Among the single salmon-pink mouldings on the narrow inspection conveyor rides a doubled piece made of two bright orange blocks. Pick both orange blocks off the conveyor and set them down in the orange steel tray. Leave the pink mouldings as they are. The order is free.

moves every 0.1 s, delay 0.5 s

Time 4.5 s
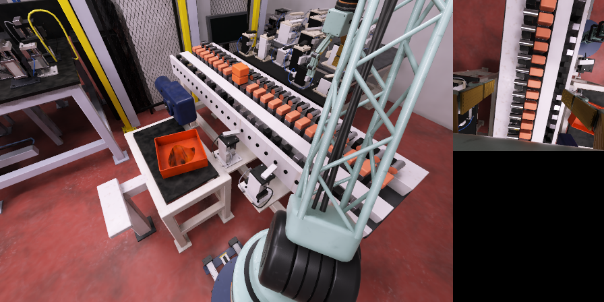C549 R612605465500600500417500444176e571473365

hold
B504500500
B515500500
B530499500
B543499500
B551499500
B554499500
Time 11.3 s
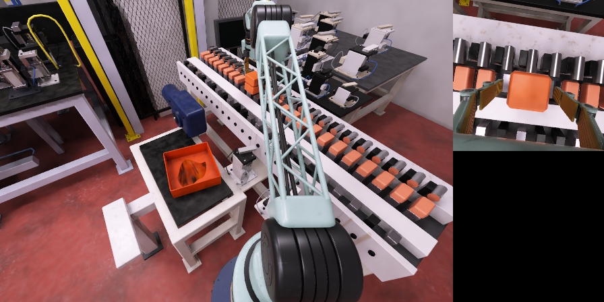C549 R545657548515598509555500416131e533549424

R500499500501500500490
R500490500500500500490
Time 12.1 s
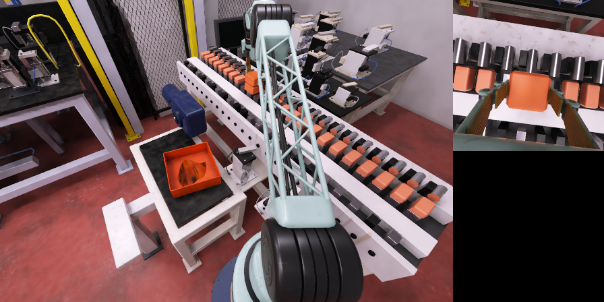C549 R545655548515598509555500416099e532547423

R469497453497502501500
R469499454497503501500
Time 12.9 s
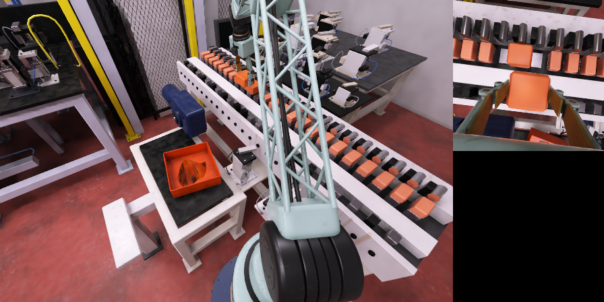C549 R523643516516598512553502415099e519503400

R470501454497504500500
R469501454497504501500
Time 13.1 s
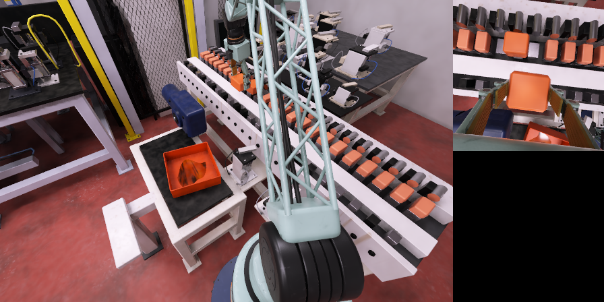C549 R517643506516598511552501414099e515497395

R469500454497504501500
R469501454498504500500
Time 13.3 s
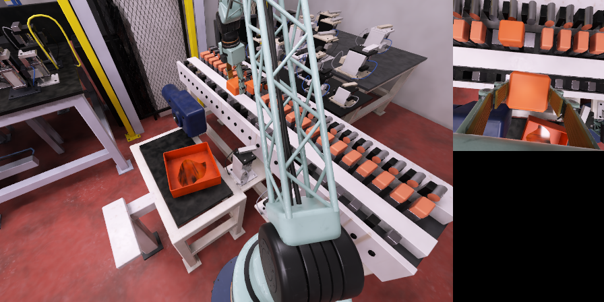C549 R510644496516598511550502413099e511491390

R469503455498503500500
R470506455498503501500
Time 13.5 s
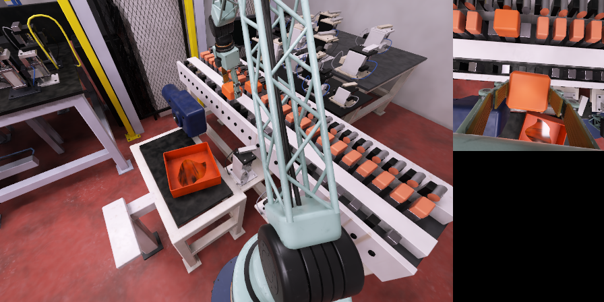C549 R503644486516598511548502412099e507487385

R470509455497503501500
R471514456497503501500
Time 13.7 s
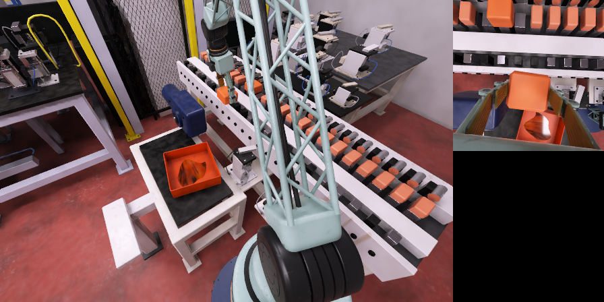C549 R496645475516598510545502411099e503483380

R471518459498503500500
R473525461498503500500
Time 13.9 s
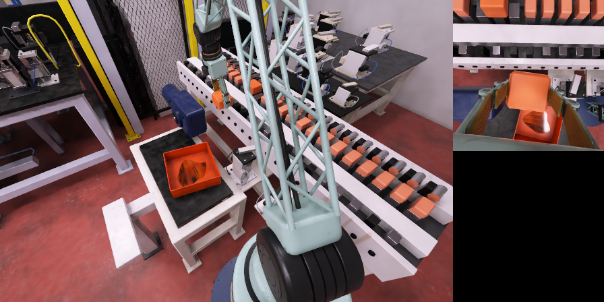C549 R489646465517598510543502410099e499480375

R475531463498503501500
R479537467498503501500
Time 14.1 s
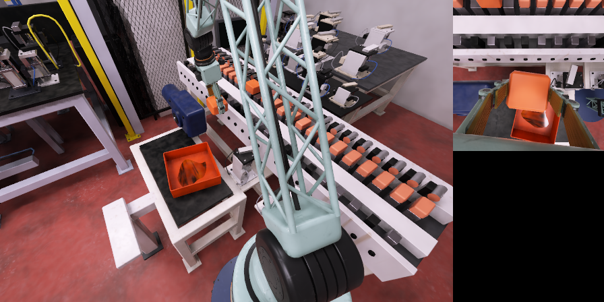C549 R483648455517598509541502409099e494478371

R481541472
R484546479499502501500
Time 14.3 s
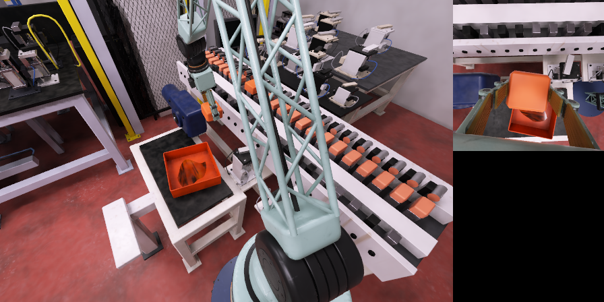C549 R476651446517598508539501408099e489477369

R489549483
R492550488
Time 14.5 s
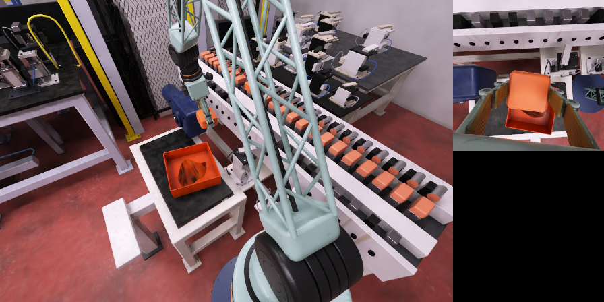C549 R469659435518598508536501407099e484479368

R495549491
R498540495
